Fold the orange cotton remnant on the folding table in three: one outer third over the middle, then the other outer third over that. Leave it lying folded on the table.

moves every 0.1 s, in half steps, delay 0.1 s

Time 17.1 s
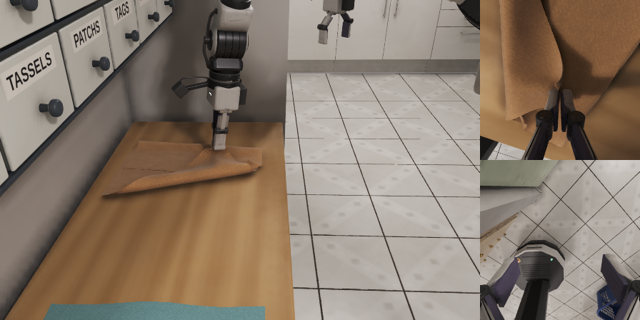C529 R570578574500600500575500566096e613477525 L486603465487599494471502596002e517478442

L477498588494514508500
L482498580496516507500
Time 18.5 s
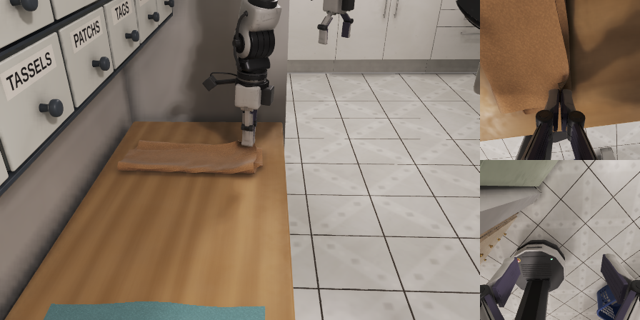C529 R570578574500600500575500566096e613477525 L504606470495600499532503595002e527478449

hold
L506502502501502498500
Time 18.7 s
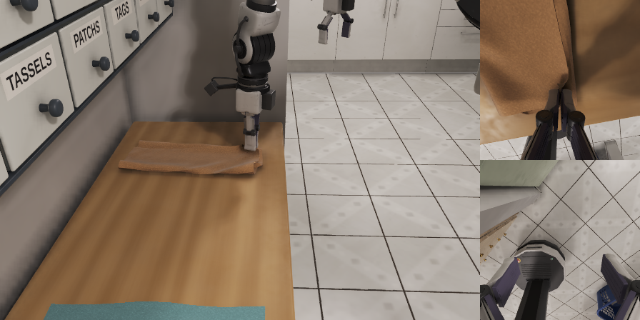C529 R570578574500600500575500566096e613477525 L505608469498600500536501593002e526479449

hold
hold
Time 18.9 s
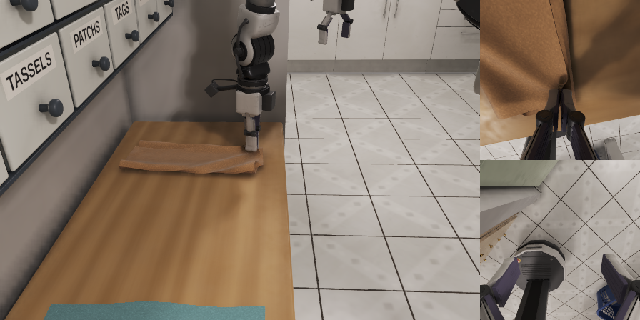C529 R570578574500600500575500566096e613477525 L506608470499600500536500593002e525480449

L501498498
hold
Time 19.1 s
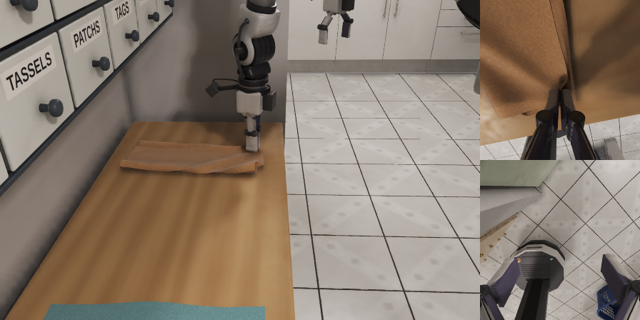C529 R570578574500600500575500566096e613477525 L506608470499600500536500593002e526479449

hold
L500498500
L499498502
